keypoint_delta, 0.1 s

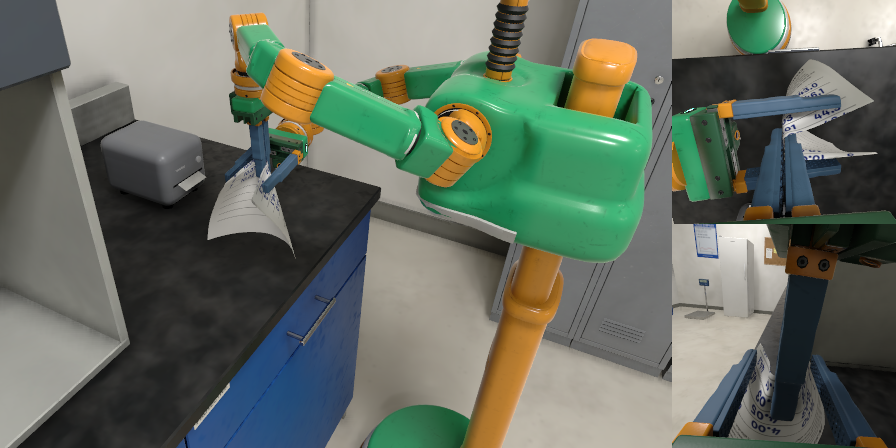R -123 446 766, -40 10 -91, -92 1 40, 60. L -106 447 807, 6 100 -1, -40 1 -92, 2. Camera 610, 2 57 82, 100 -4 0

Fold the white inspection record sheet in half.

R499500497495501501503500498 L500500500502500505499500496
